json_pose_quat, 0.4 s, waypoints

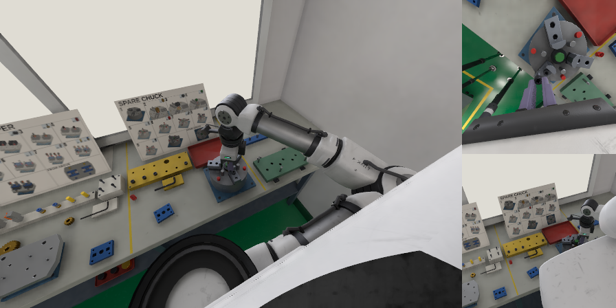R 542 -181 1037, 0 0 -100, 81 -59 0, 13. Base. Head -26 49. Camera 240 -34 1477, 60 -29 -75, -44 -90 0
{"arm": {"position": [0.542, -0.181, 1.037], "rotation": [0.001, 0.891, 0.455, 0.002], "gripper": 0.013}, "base": [0.000, 0.000, 0.000], "head": [-0.450, 0.849]}

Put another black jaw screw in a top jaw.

{"arm": {"position": [0.525, -0.202, 1.006], "rotation": [0.000, 0.891, 0.454, 0.002], "gripper": 0.000}}
